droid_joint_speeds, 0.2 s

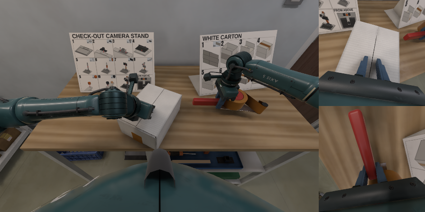R joints 73 45 -80 83 -101 86 128, 523 -267 914, 0 2 -100, 100 -2 0, 22. L joints 69 39 -86 127 34 -72 65, 449 48 970, 60 -30 -74, -45 -89 0, 24. Torso joints 433. Base. Head 0 48. Camera 108 0 1359, 67 0 -74, 0 -100 0

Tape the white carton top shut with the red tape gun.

[0.09, 0.17, 0.26, 0.13, 0.30, 0.00, 0.00, 1.00, 0.00, 0.00, 0.00, 0.00, 0.00, 0.00, 0.00, 0.78, 0.000, 0.000, 0.000, 0.00, 0.00, 0.00]
